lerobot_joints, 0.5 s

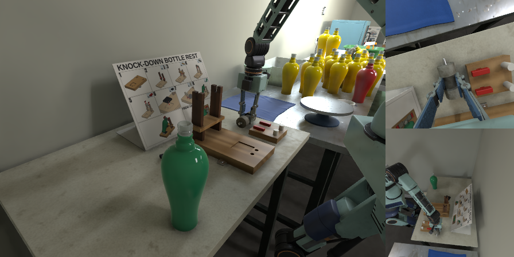R joints 51 46 -2 97 3 37 -120, 349 -413 33, 1 0 -100, -91 42 -1, 30. Torso joints 355. Base. Camera 346 504 420, 22 -87 -45, -97 -26 2
{"j1.pos": 51.0, "j2.pos": 46.5, "j3.pos": -2.2, "j4.pos": 96.9, "j5.pos": 3.3, "j6.pos": 36.6, "j7.pos": -120.3, "grip.pos": 22, "t1.pos": 354.9, "forward.pos": 0.0, "left.pos": 0.0, "turn_left.pos": 0.0}

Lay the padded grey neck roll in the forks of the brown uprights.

{"j1.pos": 50.2, "j2.pos": 40.1, "j3.pos": -2.3, "j4.pos": 97.6, "j5.pos": 2.7, "j6.pos": 42.2, "j7.pos": -119.1, "grip.pos": 16, "t1.pos": 355.0, "forward.pos": -0.1, "left.pos": 0.0, "turn_left.pos": 0.0}
